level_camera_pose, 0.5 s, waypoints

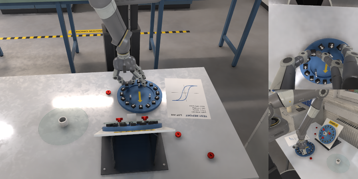R -37 813 925, 6 100 5, 100 -6 4, 12, tips 0 -18 175, 30 96 176, 0 17 178, -30 95 177. Base. Camera 1600, 0 69 73, 100 -1 0
R491703481506600505600494504012t500500500i500500500m500500500r500500500 B500500500

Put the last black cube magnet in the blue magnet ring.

R491705481508600505600492503000t500509496m500485494r500501499
